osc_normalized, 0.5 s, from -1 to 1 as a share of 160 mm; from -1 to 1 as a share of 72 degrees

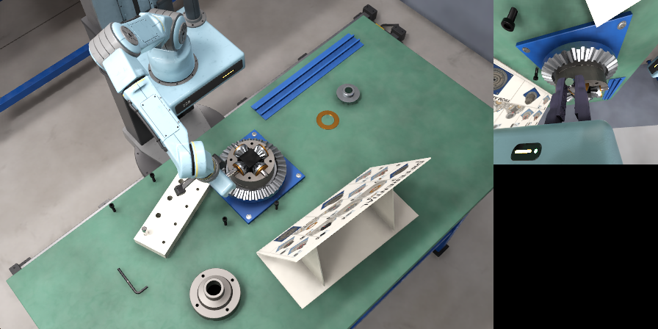R 555 -195 115, 0 38 -93, -100 1 0, 13. Base. Camera 1176 -578 1453, -39 30 -87, 66 75 -4

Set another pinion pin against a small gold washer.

[0.001, 0.001, -0.039, 0.000, 0.000, 0.000, 0.76, 0.000, 0.000, 0.000]
